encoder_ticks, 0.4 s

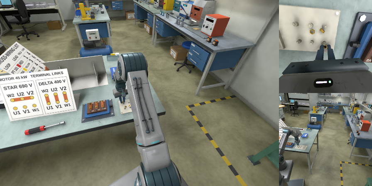R joints 16 50 5 86 -6 44 -2, 633 -123 24, 1 0 -100, 11 99 0, 12. Torso joints 555. Base. Camera -5 107 723, 63 -38 -68, -51 -86 0
2227,2615,2110,3030,1979,2545,2028,12,555,0,0,2048

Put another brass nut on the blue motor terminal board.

2236,2583,2137,3029,1951,2582,2000,0,555,0,0,2048
